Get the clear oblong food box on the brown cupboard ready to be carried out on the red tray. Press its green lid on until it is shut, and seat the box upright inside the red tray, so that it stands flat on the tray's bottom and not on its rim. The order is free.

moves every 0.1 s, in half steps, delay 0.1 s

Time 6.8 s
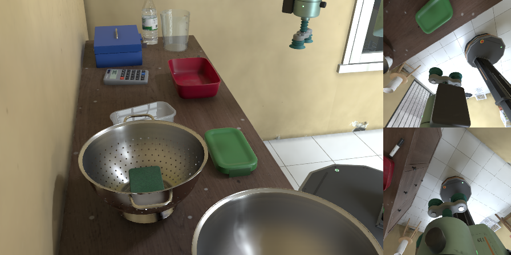C531 R588545606498600500551501586040e654475631 L560565444495600499551504586040e582475508

hold
L487512498500494500500
L468532497500482500500
L449552495500472500500
L435566492500466500500
L429574494500462500500
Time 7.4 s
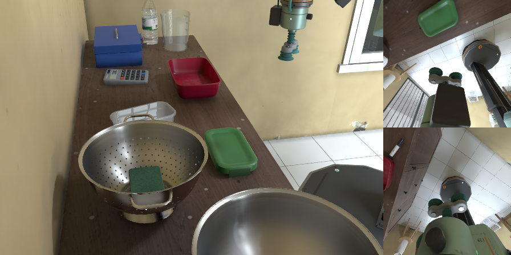C531 R588545606498600500551501586040e654475631 L554571443496600498541503591040e579478504

L431578495499460502500
L436580495499460502500
L441584493499460502500
L447586494499462502500
L453588497499462502500
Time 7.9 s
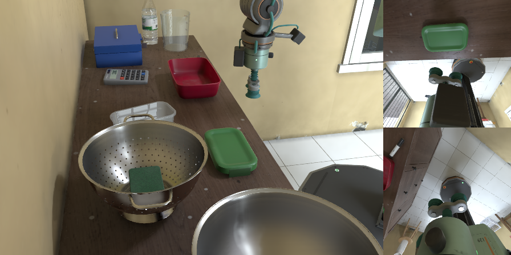C531 R588545606498600500551501586040e654475631 L536594441497600497504503600040e569490493

L461590498499462502500
L470590498499464502500
L480572499499476502500
L488550501
L496524500499498502500
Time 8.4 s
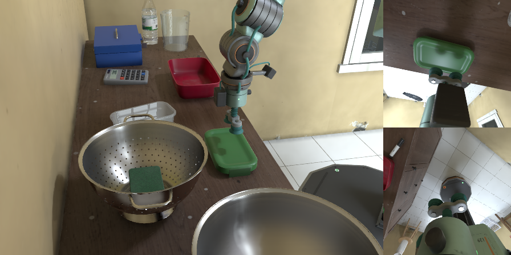C531 R588545605498600500551501586040e654475631 L528615441498600496476503597040e562505484

hold
L500500500
hold
L500500500500500500460
L500512500
L502530501
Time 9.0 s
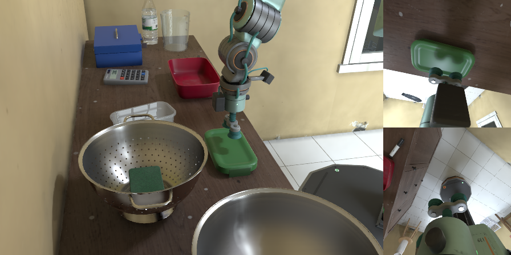C531 R588545605498600500551501586040e654475631 L527617440497600496476504597040e561508484

L502540501
L500538500
L498530499
L499520497
L500512500
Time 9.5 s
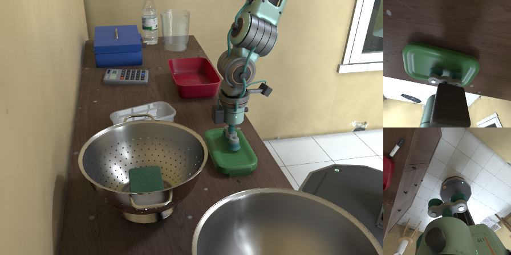C531 R588545605498600500551501586040e654475631 L527626440498600496476504597000e559514482

hold
hold
hold
L498480499
L497454501500502500500
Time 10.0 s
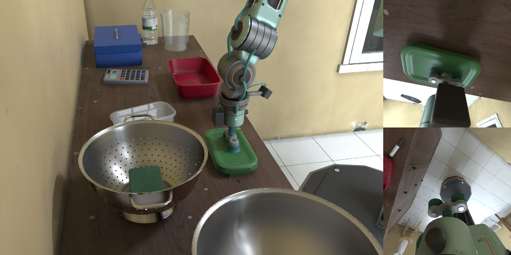C531 R589545606498600500551501586040e654475631 L527627441497600496476504597000e558515481

L496434504500514500500
L491428509501528498500
L483432516501536498500
L474440521500538500500
L464448527500536500500
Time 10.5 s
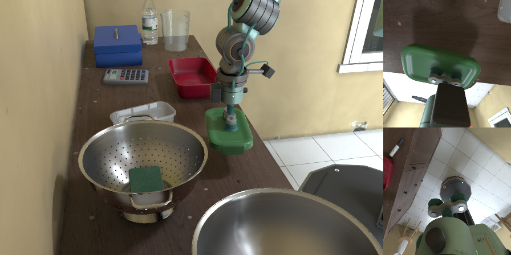C531 R589545606498600500551501586040e654475631 L525611443497600496493503600000e561505487

L457458532498536499500
L451472540500536500500
L449486544500536500500
L447496545501536498500
L442500545500536500500
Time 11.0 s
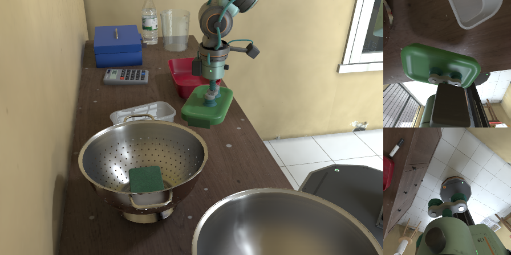C531 R588545606498600500551501586040e654475631 L515602451496600497523504597000e561503494

L440502540500536500500
L441502533502536501500
L436500526502538501500
L431500517501538503500
L428502507499536502500
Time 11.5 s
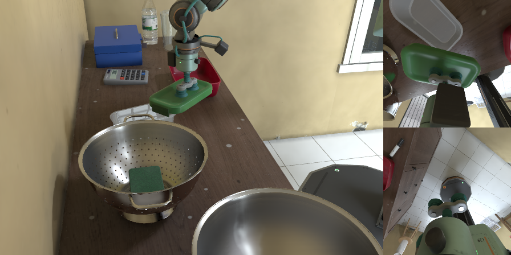C531 R588545606498600500551501586040e654475631 L497602463496600499556503583000e557511496

L428506500500536500500
L428514496502536501500
L434522490502536501500
L453532488501526503500
L471540490501516503500
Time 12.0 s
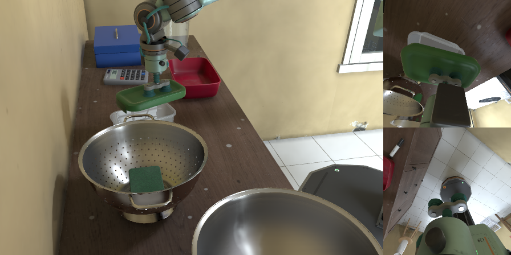C531 R588545606497600500551501586040e654475631 L478604464497600500581503559000e553533483

L486532497
L496516500
hold
hold
hold
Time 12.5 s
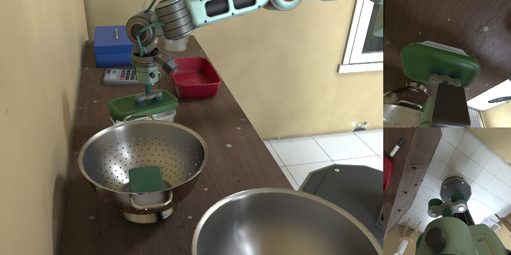C531 R588545606498600500551501586040e654475631 L475610463496600501585503553000e554544480

L500504496
L501508494
L502514496
L500516500
L500512500
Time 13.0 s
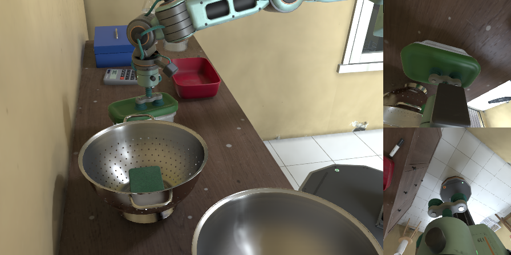C531 R588545606498600500551501586040e654475631 L475612462495600501584504554000e554545480

L502512501
L502512501502502496500
hold
hold
hold
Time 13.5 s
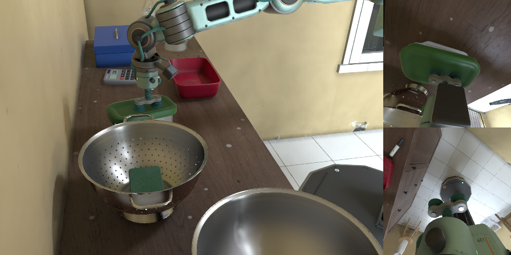C531 R589545606498600500551501586040e654475631 L474613462494600500584506553000e554546480

L503504499
L501500498
hold
hold
R500500500 L500500500501500498500
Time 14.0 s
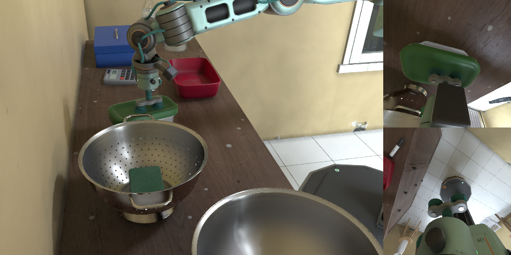C531 R588545606498600500551501586040e654475631 L475614462495600501585503553000e554547480

L500502500502498496500
L501506498
L500510500
L500514500
L500520500
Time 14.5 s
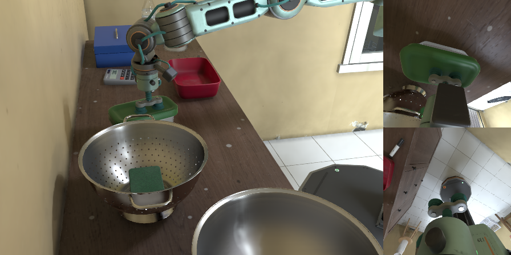C531 R589545606498600500551501586040e654475631 L475614462496600502584502554000e554548479

L500526500
L500532500
L500534500
L500536500
hold
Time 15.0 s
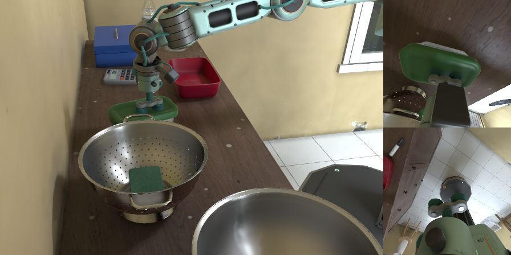C531 R590545606497600500551502586040e654475631 L475615462494600503584504554000e554550479

hold
hold
hold
hold
L496502500
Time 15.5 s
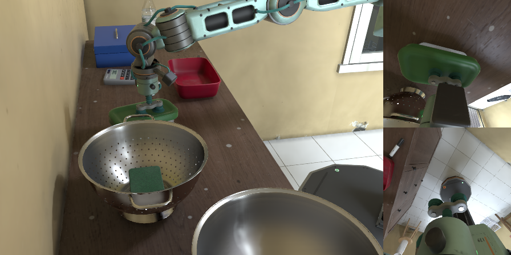C531 R589545606498600500551501586040e654475631 L475617462498600502585501553000e554552480

L494484499
L495470497
L502464496
L504472500
L504482502
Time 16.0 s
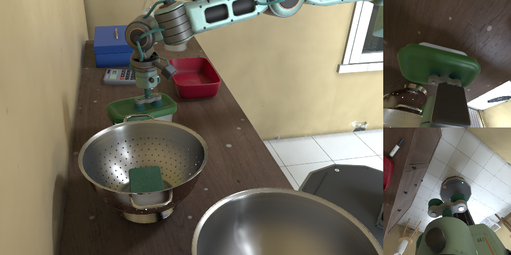C531 R588545605498600500551501586040e654475631 L474613462497600502584502554000e554547479

L501492503
hold
hold
hold
hold
